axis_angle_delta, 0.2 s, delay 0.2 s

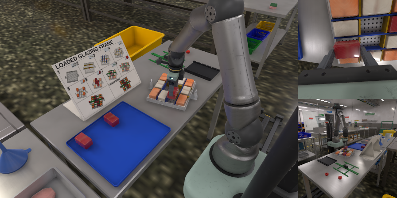R 432 -184 88, 0 1 -100, 28 -96 -1, 68. Base. Camera -8 547 749, 48 -58 -65, -78 -63 -1

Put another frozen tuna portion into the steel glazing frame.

position: 0.0 0.0 -1.0; rotation: -0.90 -0.13 0.41 0.2; gripper: 6.6
